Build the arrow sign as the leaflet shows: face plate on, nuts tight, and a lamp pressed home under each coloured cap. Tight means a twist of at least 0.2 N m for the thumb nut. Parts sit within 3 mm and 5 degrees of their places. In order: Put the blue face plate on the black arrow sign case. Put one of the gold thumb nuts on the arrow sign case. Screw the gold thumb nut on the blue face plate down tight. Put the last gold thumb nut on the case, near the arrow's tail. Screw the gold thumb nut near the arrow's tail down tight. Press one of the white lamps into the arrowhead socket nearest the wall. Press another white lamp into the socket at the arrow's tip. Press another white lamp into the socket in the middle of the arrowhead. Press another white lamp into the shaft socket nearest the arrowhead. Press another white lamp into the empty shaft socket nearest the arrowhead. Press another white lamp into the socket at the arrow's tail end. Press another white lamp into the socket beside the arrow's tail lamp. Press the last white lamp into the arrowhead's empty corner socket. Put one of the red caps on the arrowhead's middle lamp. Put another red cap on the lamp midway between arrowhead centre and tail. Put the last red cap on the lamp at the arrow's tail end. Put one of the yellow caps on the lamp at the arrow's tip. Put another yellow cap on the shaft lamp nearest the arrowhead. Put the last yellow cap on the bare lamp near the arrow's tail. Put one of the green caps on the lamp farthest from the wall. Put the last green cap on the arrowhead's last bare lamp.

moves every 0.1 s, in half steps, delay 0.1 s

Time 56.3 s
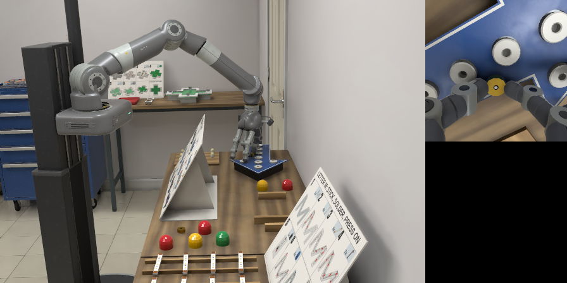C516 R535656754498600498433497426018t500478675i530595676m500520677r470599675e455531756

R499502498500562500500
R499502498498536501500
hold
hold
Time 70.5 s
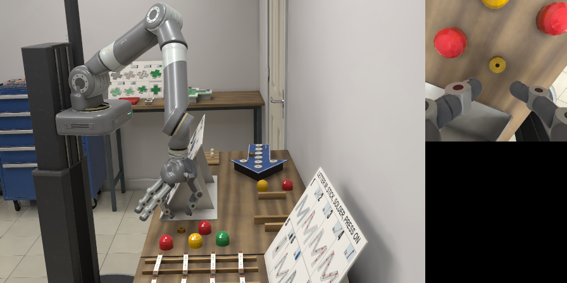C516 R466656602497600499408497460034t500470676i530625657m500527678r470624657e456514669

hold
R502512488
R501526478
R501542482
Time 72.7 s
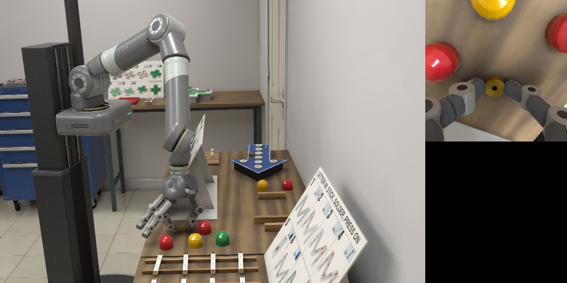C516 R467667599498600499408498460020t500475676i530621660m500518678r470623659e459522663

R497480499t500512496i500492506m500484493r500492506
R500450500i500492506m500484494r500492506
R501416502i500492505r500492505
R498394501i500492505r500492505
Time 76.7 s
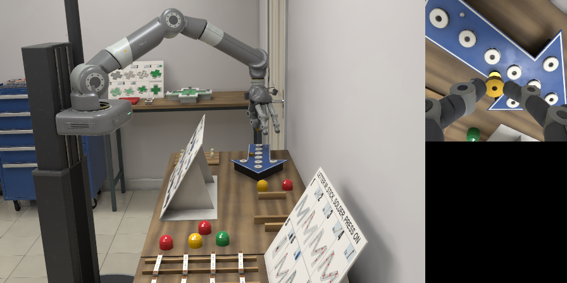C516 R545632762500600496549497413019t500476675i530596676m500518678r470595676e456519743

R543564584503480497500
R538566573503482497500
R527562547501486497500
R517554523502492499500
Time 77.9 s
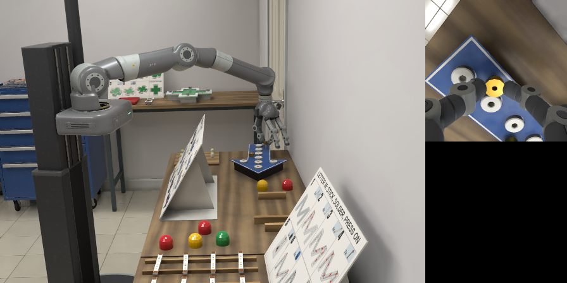C516 R555652782502600498564497423019t500476675i530596676m500518678r470595676e466553749

R500520500
R499520498
hold
hold
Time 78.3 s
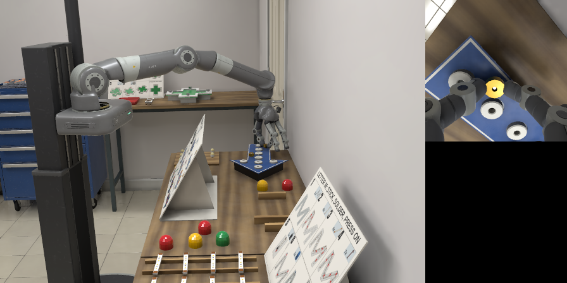C516 R554656782502600498564497423018t500476675i530596676m500518678r470595676e466555749

hold
R502500499500522500500
R502500499500550500500
R502500499500574500500
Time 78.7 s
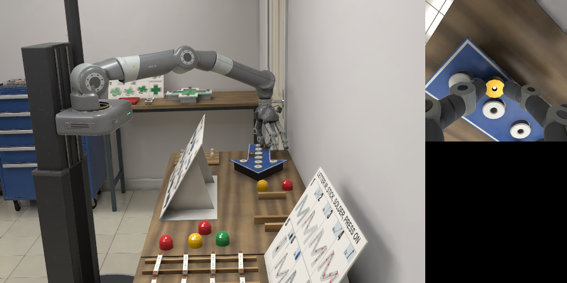C516 R554656782502600497555497416019t500476675i530596676m500518678r470595676e466555749

R502500499500592500500
R502502499500602500500
R502500499500604500500
R502500499500604500500
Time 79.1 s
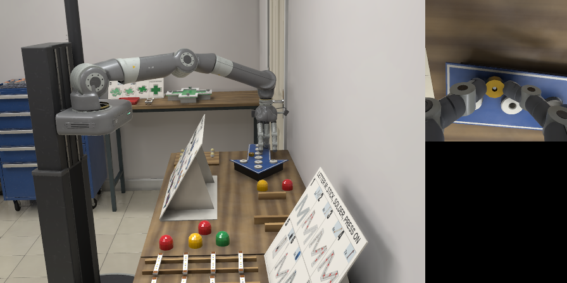C516 R554656782499600497488497401019t500476675i530596676m500518678r470595676e466559750

R502500499499604498500
R502500499499604498500
R502500499500602500500
R502500499500590500500
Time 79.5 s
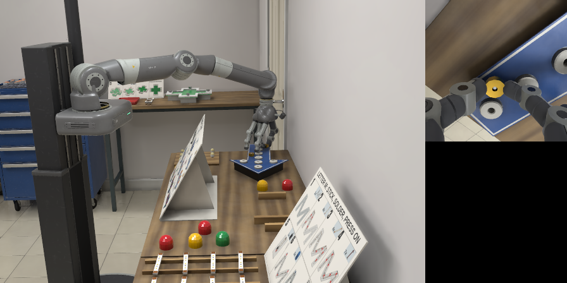C516 R554656782498600498421497439019t500476675i530596676m500518678r470595676e466561751

R502500499500570500500
R502500499500544500500
R502500499500518500500
hold
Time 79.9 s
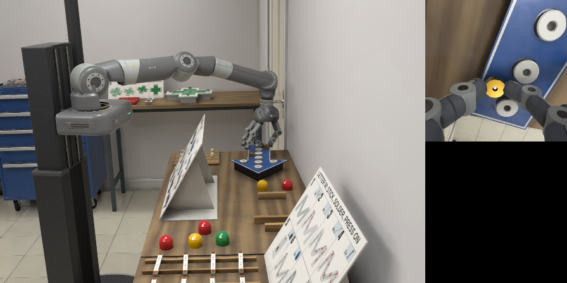C516 R554656782497600500402497479019t500477675i530596676m500518678r470595676e466562751

Rt500510497i500499501m500485494r500499501
Rt500509497
Rt500504499m500493498r500500501
Rt500499500i500500499m500499500r500500499
R502498499t500498500m500501500r500500499
Rt500497500i500501499m500502500
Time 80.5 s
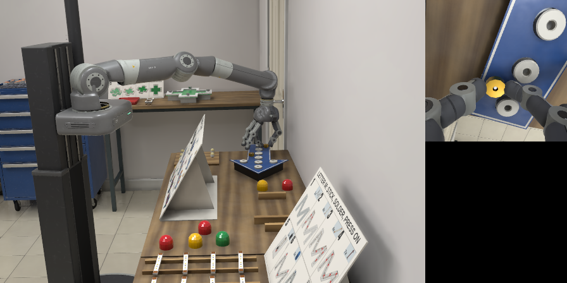C516 R554656782497600499402497479021t500476675i530594676m500520678r470594676e466563750

Rt500496500m500503500
Rt500496500i500510495m500506499r500510495
Rt500498500i500519490r500515492
Ri500520488r500521488
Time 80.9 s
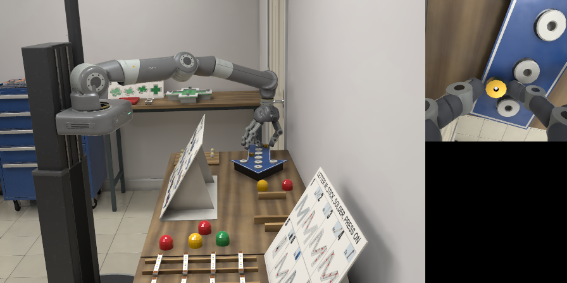C516 R554656782497600499402497479028t500472676i530597675m500523678r470596675e466563750

Ri500515490m500501500
Ri500511491r500514490
R500498500i500508493
R500496500i500506495r500507495
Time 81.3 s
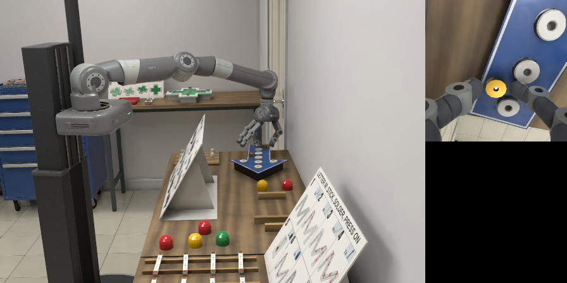C516 R554656782497600499402497479032t500472676i530620661m500527678r470619661e466563750

R502496499500486500500r500504497
R502496499500464500500
R500498500500438500500
R500496500500414500500r500502498
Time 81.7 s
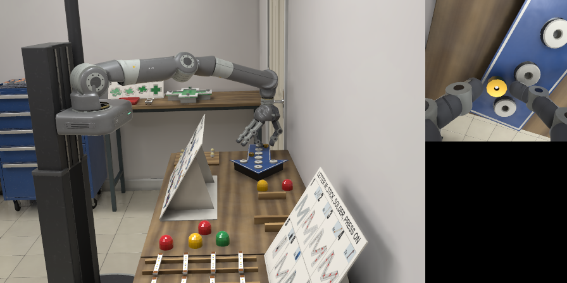C516 R554655782497600499408497461032t500472676i530625657m500527678r470623659e466563750

R500496500500402500500
R500498500500398500500
R499500498500398500500
R499500498500398500500
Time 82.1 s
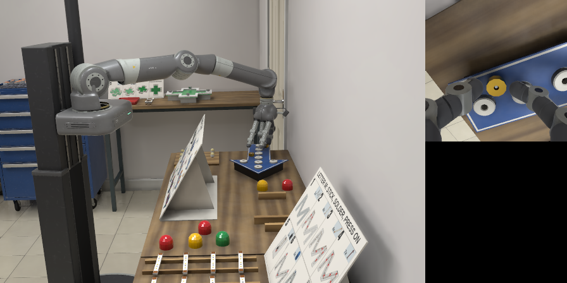C516 R554655782499600497460497409032t500472676i530625657m500527678r470623659e466561750

R499500498500398500500
R499502498500398500500
R500502500500406500500
R501502502500424500500
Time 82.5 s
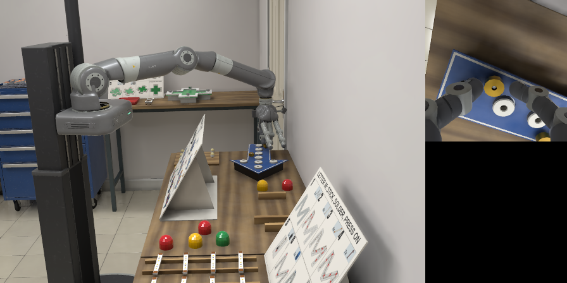C516 R555655782501600497536497407032t500472675i530625657m500527678r470623659e466557750

R498504501500446500500
R498502501500474500500t500498501
hold
Rt500497501
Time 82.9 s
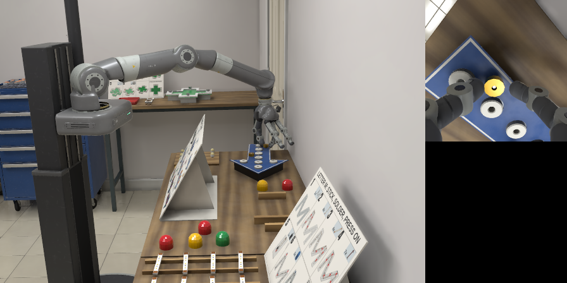C516 R554655782502600497564496423030t500473675i530623658m500527678r470623659e466554749

Rt500496501i500502499
R500502500t500498501m500496500r500502498
R500506500
R500508500m500496501
Rm500496501
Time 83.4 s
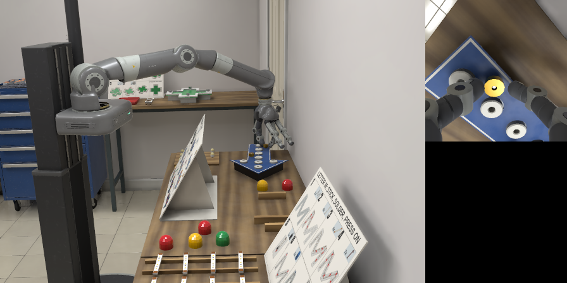C516 R554655782502600498564497423027t500474675i530623658m500524678r470622659e466554749

Rm500495500
R500506500501506502500t500501500i500501499m500496498r500502498
R500506500501520502500t500506499i500498502m500491496r500499500
R500506500500542500500t500511497i500494505m500485493r500496503
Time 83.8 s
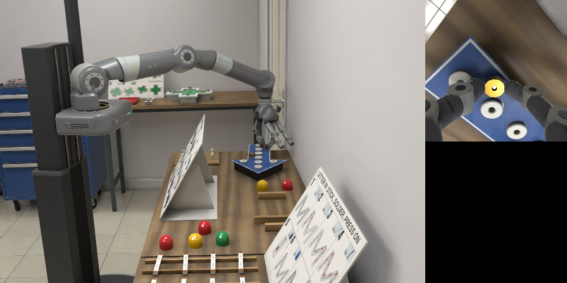C516 R554655782502600498563497422022t500474675i530623658m500520678r470621660e466555749

R500504500500564500500t500511497i500491507m500483493r500493505
R500504500500584500500t500512497i500491507m500482493r500494504
R500504500498598501500i500494504r500497502
R500504500498604501500i500497502r500499500
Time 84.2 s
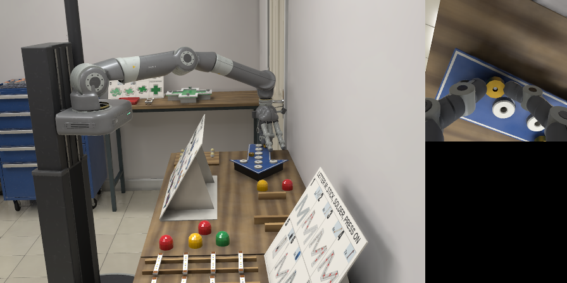C516 R554656782501600498523498403019t500477675i530612668m500519677r470609669e466557749

R500504500500604500500t500511496m500481493
R500504500500604500500
R500504500498604501500
R500504500498604501500
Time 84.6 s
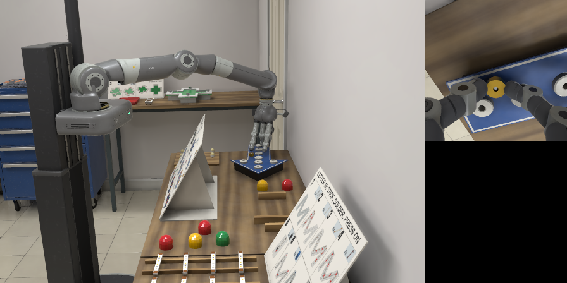C516 R554656782498600498448498415019t500477675i530606672m500520677r470603673e466561750

R500504500500598500500
R500502500500578500500
R500502500500552500500
R500504500500526500500
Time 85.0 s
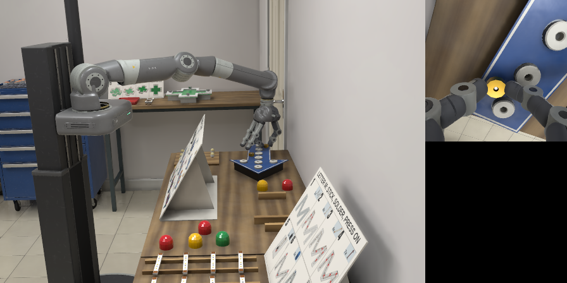C516 R554656782497600499405497469019t500478675i530606672m500520678r470602674e466563750

hold
R500504500500502500500
hold
hold
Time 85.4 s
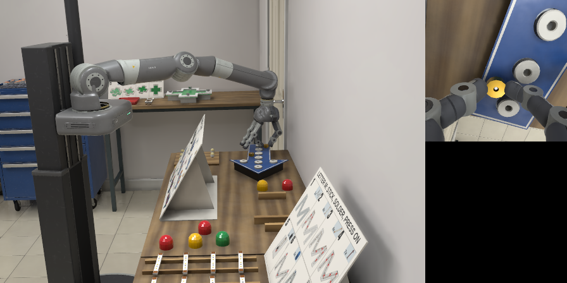C516 R554656782497600500402497479019t500478675i530606672m500520678r470602674e466562750

R500500500t500507498i500501499m500487496r500504498
Rt500502499i500501500m500497499r500501499
R500498500t500499500m500501500r500499500
R500496500500498500500t500498500i500502499m500502500r500499501
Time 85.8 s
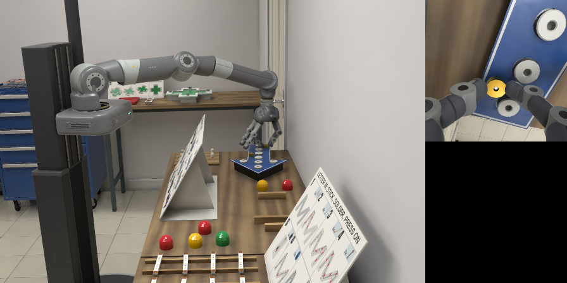C516 R554656782497600500402497480021t500477675i530604673m500521678r470603673e466562750

R500496500500478500500t500497500m500503500r500497502
R500496500500452500500t500497500i500499501r500497502
R500496500500426500500i500505497m500503500r500506496
R500496500500408500500i500510493r500513492
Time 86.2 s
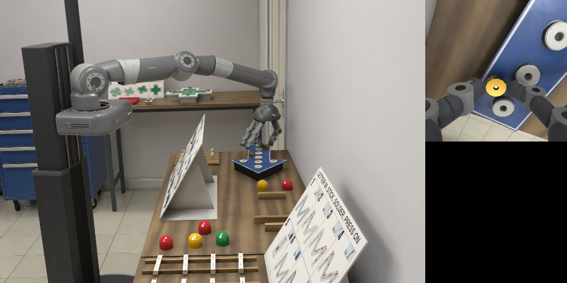C516 R554655782497600499411497455027t500474675i530606672m500524678r470601675e466562750

R500496500500400500500t500498501i500512491m500502500r500518487
R499498498500398500500i500507494r500515488
R501500497500398500500i500505496r500511491
R502500499500398500500i500506495r500507494
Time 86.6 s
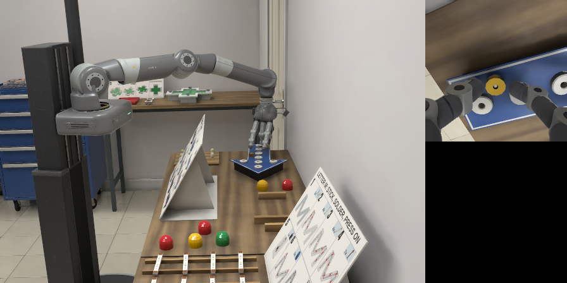C516 R554655782499600497467497406031t500472676i530613666m500526678r470618662e466560750

R500502500500398500500i500506495r500504496
R498502501500398500500i500505496
R500502500502410499500i500505496r500502499
R498502501502430499500t500499500
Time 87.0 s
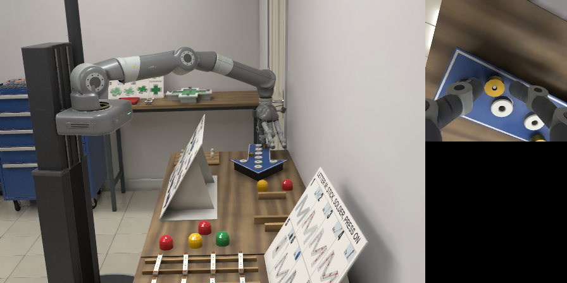C516 R555655782501600497542497409030t500473676i530616665m500526678r470623657e466557749

R497504499500458500500i500505496
R499504498i500505496
Rt500498501i500505495
hold
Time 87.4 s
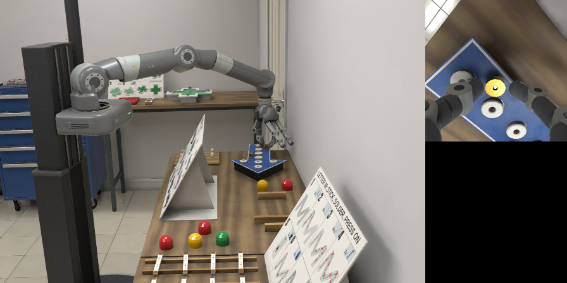C516 R554655782502600498565497424031t500472675i530622660m500526678r470625657e466554748

Ri500503497m500499500
R499506498498500501500t500504500m500495500
R499510498
R499512498t500504500m500495500
R500512496t500504500m500496500
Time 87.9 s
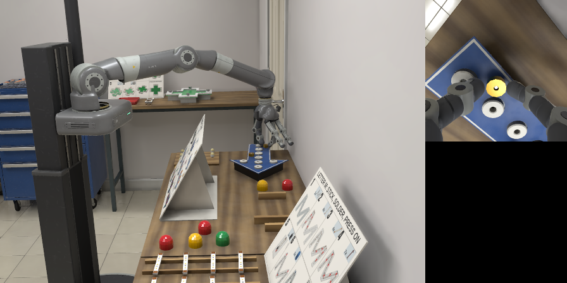C516 R554655783502600498565498424026t500474676i530621661m500523678r470625657e466555748

R500512496499506498500t500504500m500500499
R499512494497512499500t500504500m500500499
R499506498498530501500t500501500m500495499
R501506497498552501500t500505499i500501499m500486496r500497503
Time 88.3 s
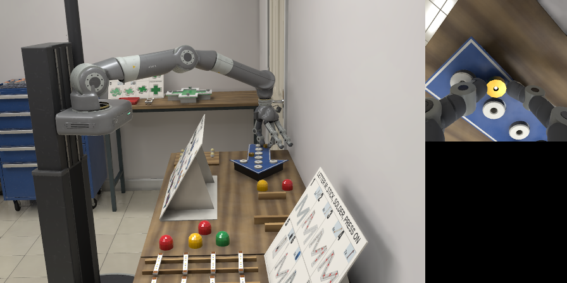C516 R554656782502600498560497420022t500477675i530621661m500523678r470625657e466555748

R501506497499574498500t500510497i500497502m500480493r500493506
R501506497499592498500t500511496i500493505m500480492r500492506
R501506497498602501500t500513495i500493505m500480492r500492506
R501504497498604501500i500496503r500492506
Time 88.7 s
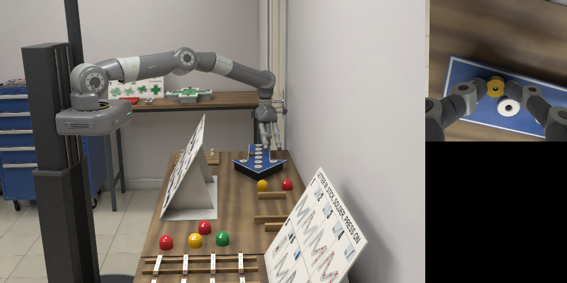C516 R554656782500600497505497400018t500477675i530612668m500519677r470617663e466557750

R501504497500604500500t500512496i500499500r500492505
R501504497500604500500i500501499r500492505
R501504497498604501500r500492505
R501504497498604501500i500503498r500492505
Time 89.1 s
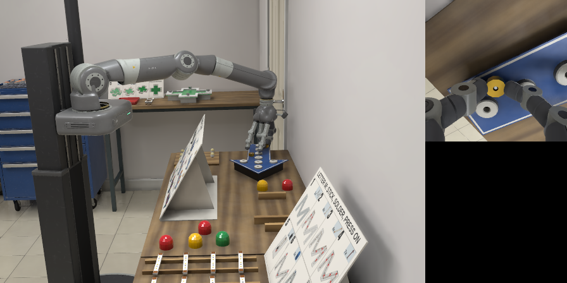C516 R554656782498600498441497419018t500478675i530605672m500519677r470609669e466561750

R501504497500590500500r500492505
R501504497500570500500r500492504
R501504497498544501500
R501504497498518501500
